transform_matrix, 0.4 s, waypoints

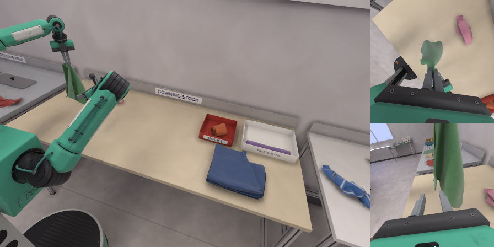R 607 36 247, 1 92 -38, 100 -1 0, 36. L 658 116 420, 0 0 -100, 72 -70 0, 4. Base. Camera -243 -822 901, 76 17 -62, 27 -96 7
right matrix: 0.007 1.000 0.007 0.607 0.383 -0.009 0.924 0.036 0.924 -0.003 -0.383 0.247; gripper: 0.036
left matrix: 0.696 0.718 0.002 0.658 0.718 -0.696 -0.003 0.116 0.000 0.003 -1.000 0.420; gripper: 0.004
base: 0.000 0.000 0.000

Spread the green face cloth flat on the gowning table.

left matrix: 0.698 0.716 0.002 0.658 0.716 -0.698 -0.003 0.116 0.000 0.003 -1.000 0.420; gripper: 0.000
